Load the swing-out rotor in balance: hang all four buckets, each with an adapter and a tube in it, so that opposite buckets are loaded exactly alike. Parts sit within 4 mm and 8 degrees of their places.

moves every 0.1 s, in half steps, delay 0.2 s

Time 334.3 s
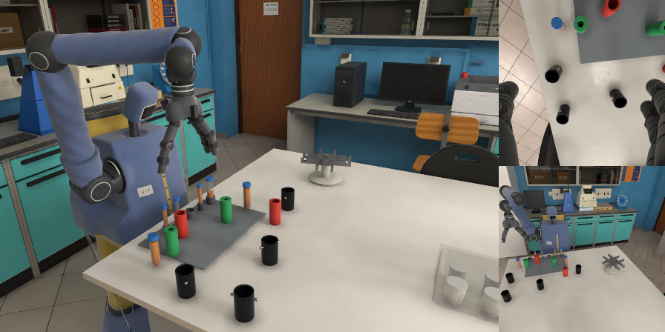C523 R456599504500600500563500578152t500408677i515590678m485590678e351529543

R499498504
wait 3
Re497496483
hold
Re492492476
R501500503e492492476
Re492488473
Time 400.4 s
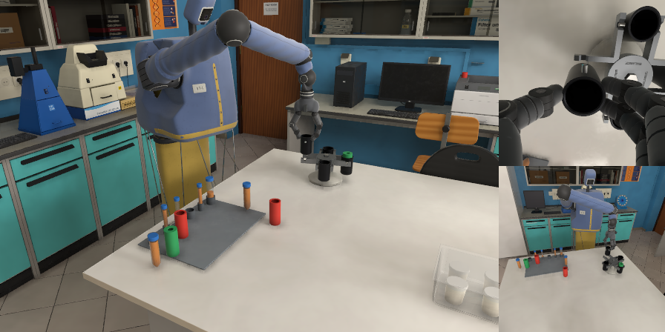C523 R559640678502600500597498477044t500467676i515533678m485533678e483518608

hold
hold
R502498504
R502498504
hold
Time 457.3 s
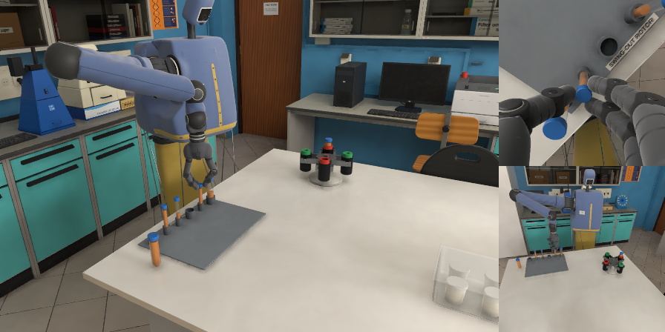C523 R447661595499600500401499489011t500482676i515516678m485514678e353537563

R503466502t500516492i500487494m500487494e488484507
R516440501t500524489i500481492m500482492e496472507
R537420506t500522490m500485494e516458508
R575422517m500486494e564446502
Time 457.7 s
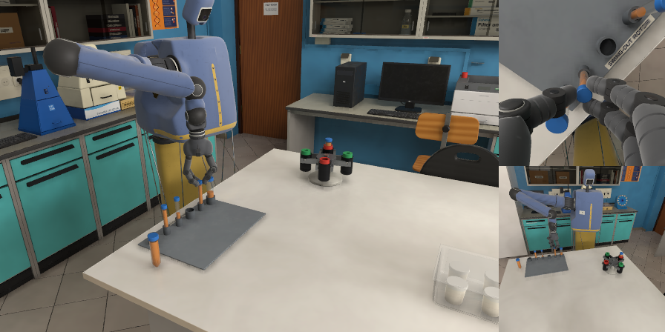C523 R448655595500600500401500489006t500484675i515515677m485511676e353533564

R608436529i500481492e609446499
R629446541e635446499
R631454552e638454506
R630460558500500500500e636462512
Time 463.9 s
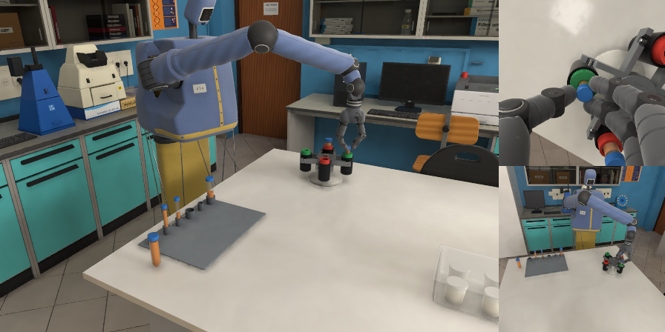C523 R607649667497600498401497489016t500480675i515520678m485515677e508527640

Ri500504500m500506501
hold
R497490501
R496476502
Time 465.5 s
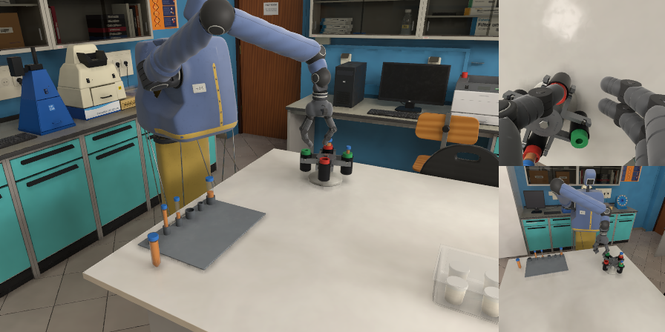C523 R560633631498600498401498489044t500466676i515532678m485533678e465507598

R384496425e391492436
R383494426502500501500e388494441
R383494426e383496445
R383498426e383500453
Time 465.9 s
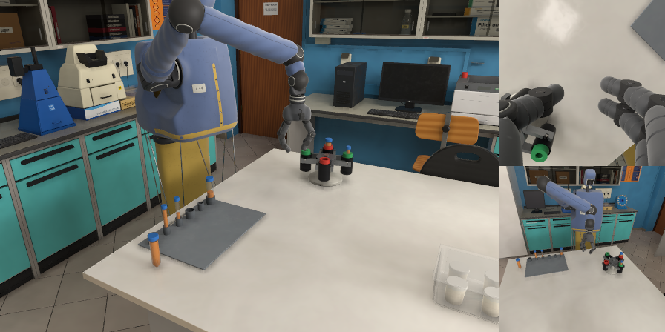C523 R536632615499600499401498489044t500466676i515532678m485533678e441504584

R384502425e384506458
R388502427e381508461
R386506429e381512466
R383508434e377516471
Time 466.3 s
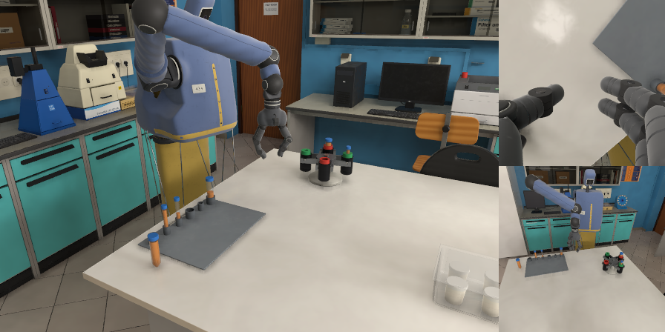C523 R511633599499600499401499489044t500466676i515532678m485533678e415504575

R382510435e374518476
R383510434500500500500e375522481
R384510432e375524486
R381510433e373530492
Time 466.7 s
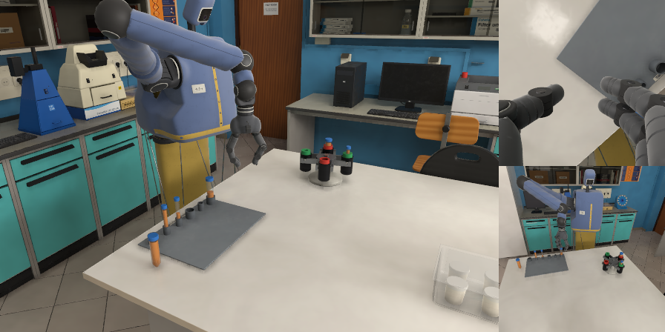C523 R487635584499600500401499489044t500466676i515532678m485533678e388508569

R380514434e375534496
R382518435e379538501
R383520438e383542506
R383524441e384548511
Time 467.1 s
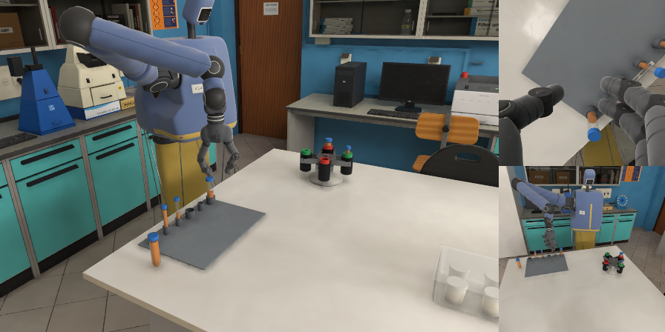C523 R462639569500600500401500489044t500466676i515532678m485533678e361514569

R382526443e386552515
R384528446e388556519
R393532455499500502500e398570516
R411534467e412580513
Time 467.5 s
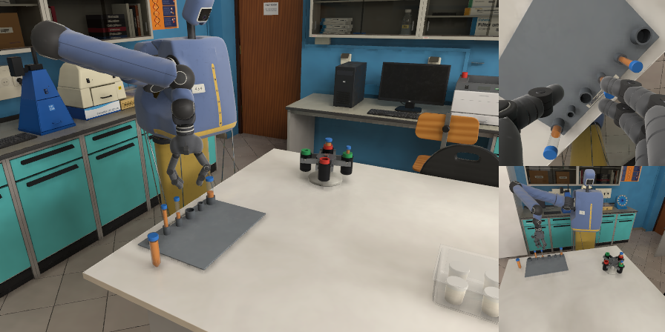C523 R437645556500600500401500489044t500466676i515532678m485533678e336525572

R432532479
R458522491
R481508497
hold
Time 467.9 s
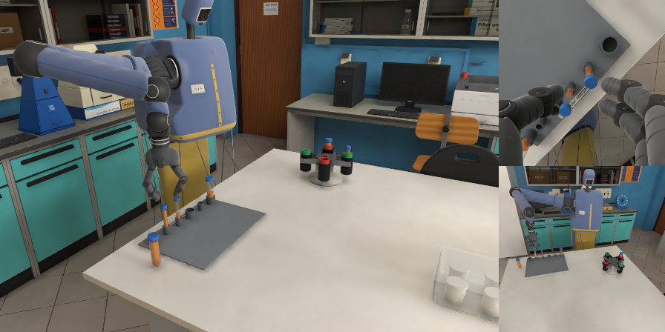C523 R422652551500600501401500489044t500466676i515532678m485533678e322537575

hold
hold
hold
hold
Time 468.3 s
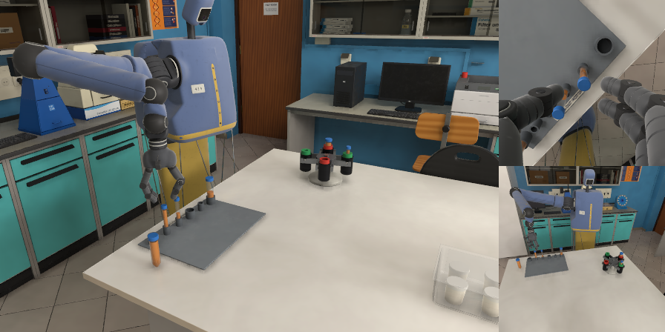C523 R421652551499600500401499489044t500466676i515532678m485533678e321538575

R501496506
hold
R502496504
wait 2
R501512503
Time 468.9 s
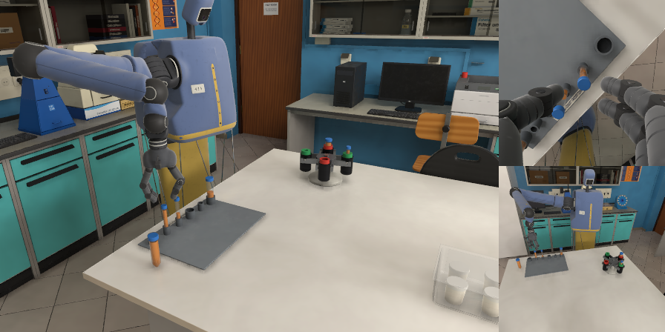C523 R422652551499600500401499489044t500466676i515532678m485533678e321538575

R501528503
R502536501e500526493
R503532502t500504500i500496500m500496500e496536492
R502524504i500495500m500495500
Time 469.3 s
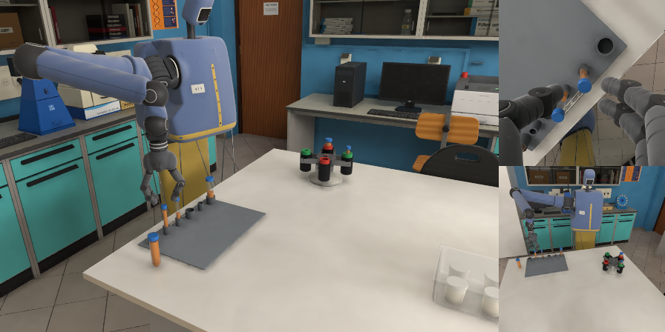C523 R422656551499600500401499489044t500466676i515532678m485533678e322540574

R499514504t500504500m500495500
R499506504t500504500i500495500m500495500
Rt500504500i500495500m500495500
Rt500504500m500495500
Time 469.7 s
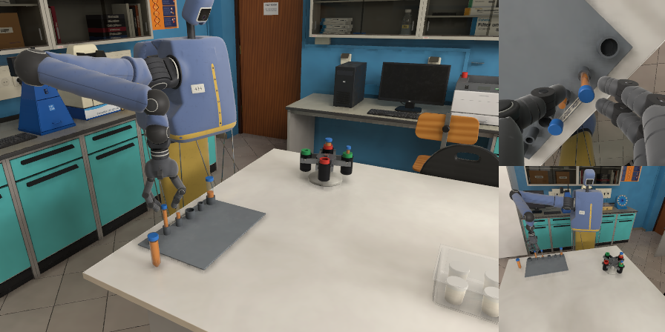C523 R422661551499600500401499489035t500470676i515528678m485528678e322543573

Rt500504500i500495500m500495500
Rt500504500i500495500m500495500
Rt500504500m500495500
Rt500504500i500495500m500495500
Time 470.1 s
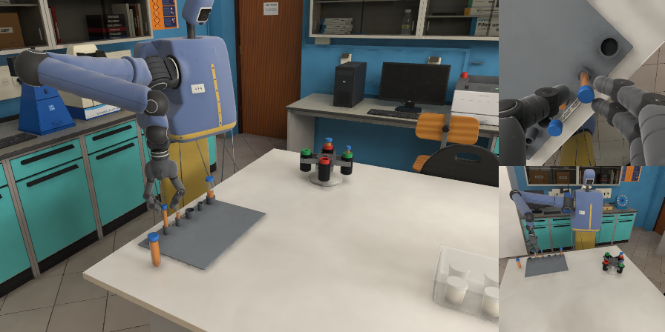C523 R422662551499600500401499489025t500475676i515522678m485522678e322543573

Rt500504500i500495500m500495500
Rt500504500i500495500m500495500
Rt500504500i500495500m500495500
Rt500504500i500495500m500495500
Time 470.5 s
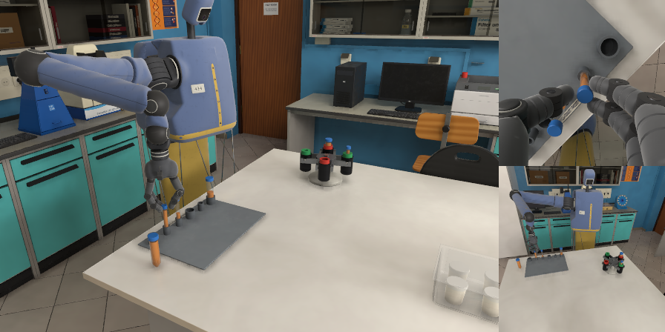C523 R422662551499600500401499489014t500480676i515517678m485517678e322543573

R501494503t500501500i500499500m500499500
R501482503t500509496i500493497m500493497
R501462503t500518492i500487494m500486494
R502430504t500524488i500482491m500481491
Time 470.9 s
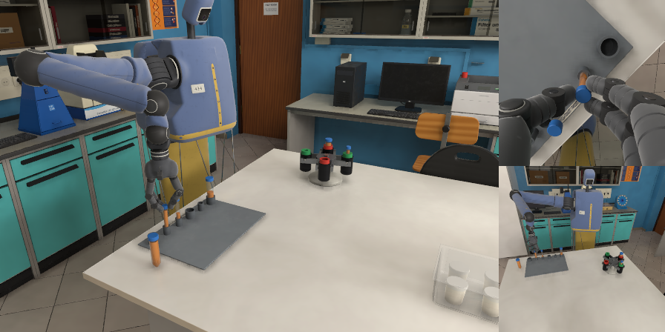C523 R422661551499600500401499489011t500481677i515514679m485514679e322543573

R504402505e489474512
R512380511i500481492m500482492e498460511
R523374523e512448508
R551390549e539436500
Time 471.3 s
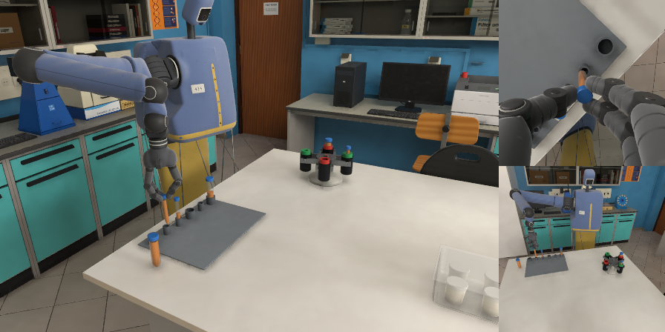C523 R422646551500600500401500489006t500484675i515513677m485512677e320538575

R580416575e567430490
R600440591501500503500e588430484
R606454597e596434482
R606464600e602442484
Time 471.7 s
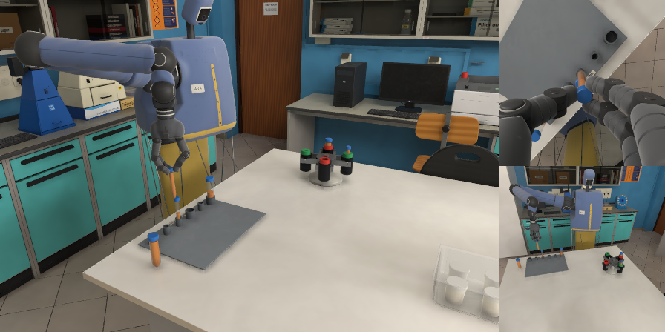C523 R434625562499600499401499489005t500484675i515513678m485511677e332523574

R605466602e605444486
R605472602503500499500e609450491
R603472601e612454498
R603474601e614458502
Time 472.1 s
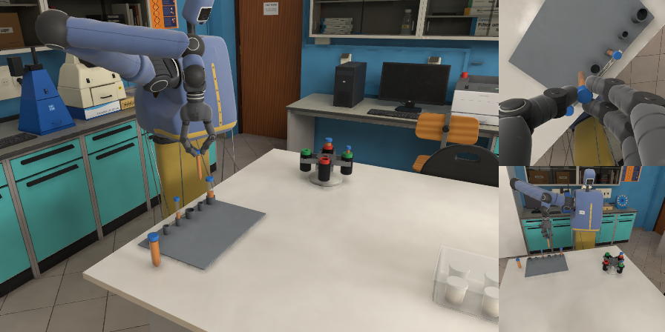C523 R456618582498600499401498489005t500484675i515513678m485511677e355509572

R606474600e619460505
R606478600503500499500e624466509
R606486597e625474511
R606490600e628480518
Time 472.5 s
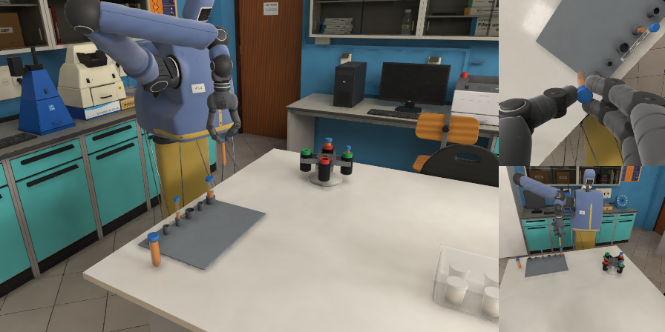C523 R477613601498600499401498489005t500484675i515513678m485511677e382499574

R608490601501500498500e630482525
R607494603e631486530
R607494603e631490535
R608498601502500501500e630496539
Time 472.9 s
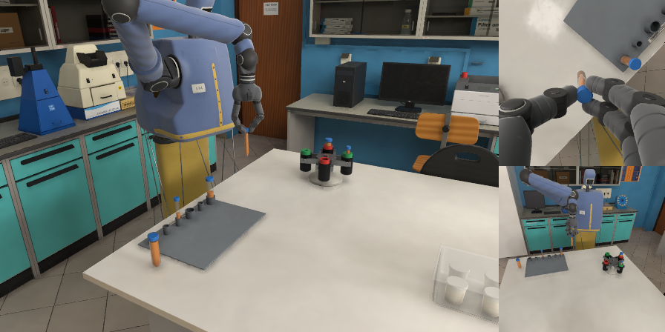C523 R499612621497600499401497490005t500485675i515513678m485511677e410493580

R611502603e632502547
R611504603e629506552
R608502604t500521490i500480491m500484493e624508556
R605506602e619512560
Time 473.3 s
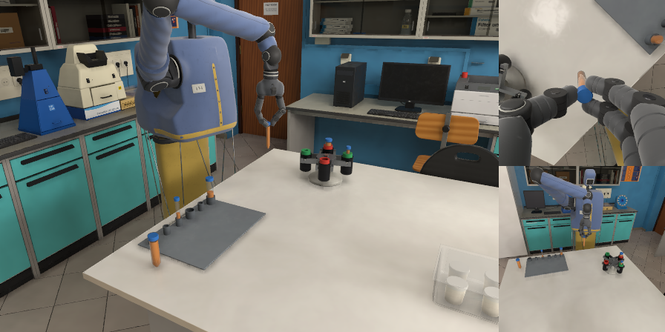C523 R521612642496600499401496490005t500485675i515513678m485511677e438492591

R602510600e612516566
R600520598e610522569
R598528597
R586538584
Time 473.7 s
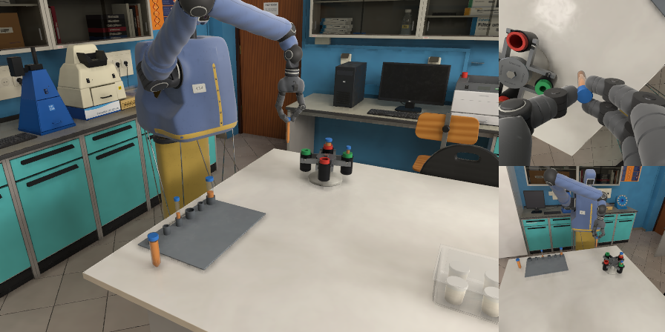C523 R543613662495600499401495490005t500485675i515513678m485511677e463494606

R569546566
R541544539
R518534517
R502518504
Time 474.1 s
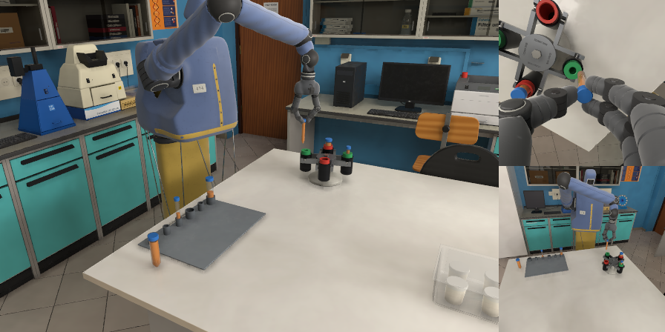C523 R559622677495600500401495490005t500485675i515513678m485511677e479501617

hold
hold
hold
hold
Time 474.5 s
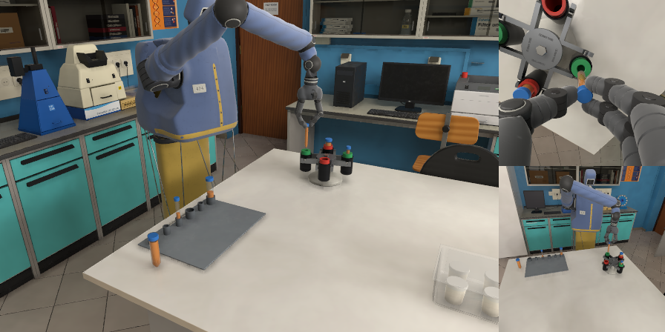C523 R560626678496600500401496490005t500485675i515513678m485511677e480503617

hold
hold
R501500503
hold
hold
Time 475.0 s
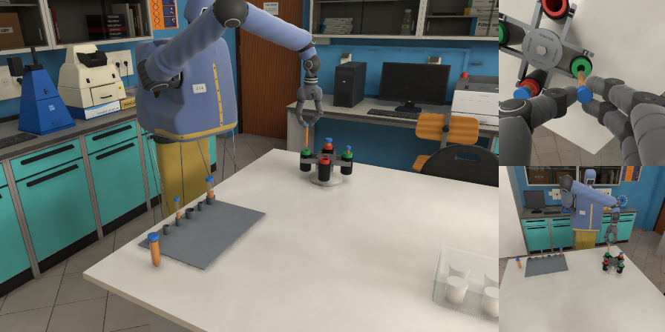C523 R560626678496600500401496490005t500485675i515513678m485511677e480503616

hold
R500498500499500502500
R499498497496500502500
R498502499
R500508500
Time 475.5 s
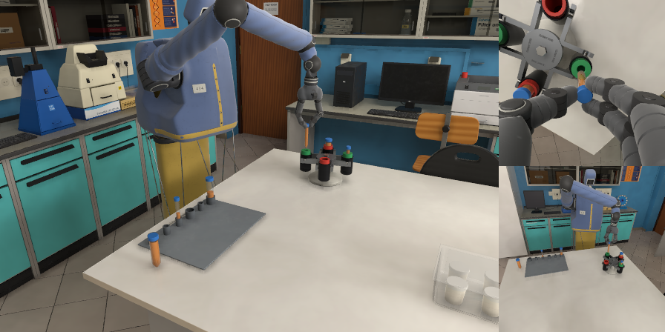C523 R560626678496600499401495490005t500485675i515513678m485511677e481503617

R502516501
R502526501
R498538503
R497550505e517528497
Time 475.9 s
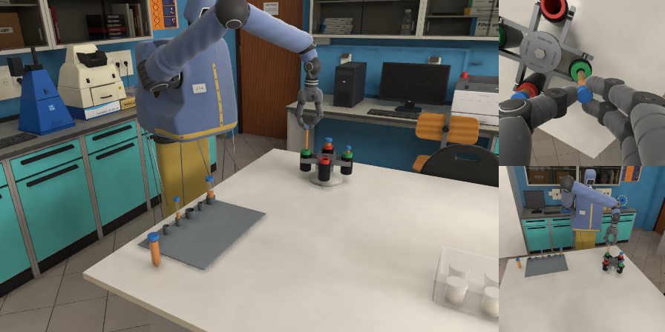C523 R561629677495600498401495490005t500485675i515513678m485511677e482505617

R499554504
R499554504
R499550504
R498544503
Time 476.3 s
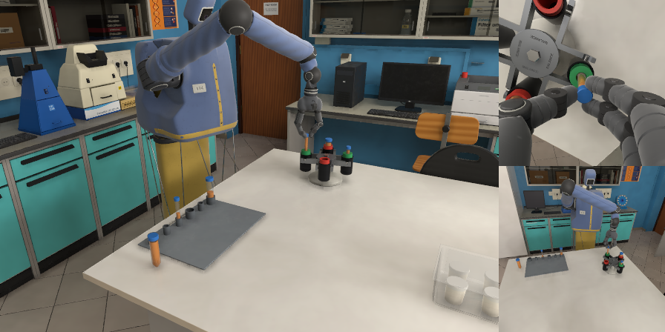C523 R560641678495600498401495490005t500485675i515513678m485511677e486511617

R499534502t500521491i500479490
R499526502
R501514503
hold
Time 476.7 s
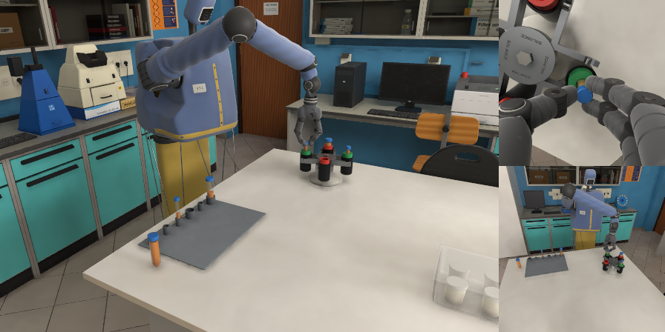C523 R560649677495600498401495490005t500485675i515513678m485511677e488516616

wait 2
Rt500516493i500484493m500488495
Rt500505498i500494498m500496499
Rt500499500i500501500m500501500
Rt500498500i500502500m500502500
Rt500497500i500503500m500503500
Rt500496500i500504500m500504500
